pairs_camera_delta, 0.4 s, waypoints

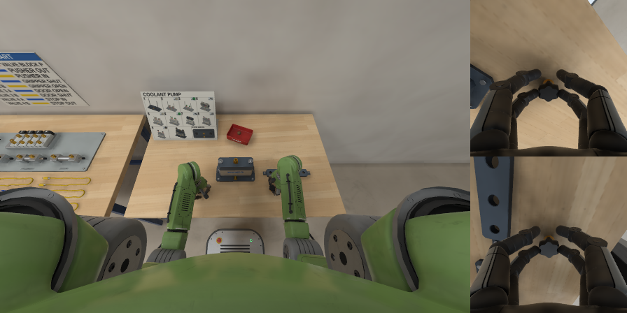R 217 163 843, 0 50 87, 27 83 -48, 22, tips 19 -19 147, 18 19 146, -18 24 148, -18 -23 148. L -181 189 833, 0 50 87, -76 56 -32, 22, tips 19 19 146, 18 -19 146, -18 -23 148, -18 24 148. Base. Head 0 60. Camera 850, 0 -50 -87

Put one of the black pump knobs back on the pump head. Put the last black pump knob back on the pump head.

R: position x=-2 y=-21 z=-28 rotation rx=+0.1 ry=-0.1 rz=-0.2 grip=+1 thumb thumb_x=+0 thumb_y=+0 thumb_z=+0 index index_x=+0 index_y=+0 index_z=+0 middle middle_x=+0 middle_y=-14 middle_z=-4 ring ring_x=+0 ring_y=+13 ring_z=-4 | L: position x=+0 y=+1 z=+1 rotation rx=+0.2 ry=+0.3 rz=+0.3 grip=+1 thumb thumb_x=+0 thumb_y=+0 thumb_z=+0 index index_x=+0 index_y=+0 index_z=+0 middle middle_x=+0 middle_y=+14 middle_z=-4 ring ring_x=+0 ring_y=-16 ring_z=-5 | base forward=+0 left=+0 turn_left=+0.0 | head pan=+0.1 tilt=-0.1
